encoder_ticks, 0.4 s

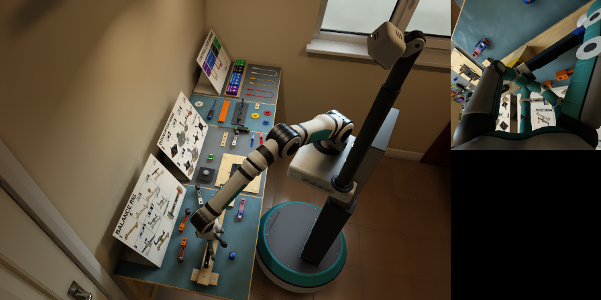R joints -68 63 61 -13 71 53, 344 561 139, 10 -31 -94, 94 35 -2, 1, tips 0 -7 127, 112 -36 130, 6 7 130, -6 7 130, -108 -35 133. Torso joints 780. Base. Camera -18 1058 1378, 33 -56 -76, -86 -52 1
1276,2763,2747,1904,2857,2652,1,0,-7,127,112,-36,130,6,7,130,-6,7,130,-108,-35,133,780,0,0,2048

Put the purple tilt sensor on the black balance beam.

1278,2766,2749,1903,2851,2652,0,0,1,121,112,-36,130,-2,-2,120,2,-2,120,-108,-35,134,780,0,0,2048
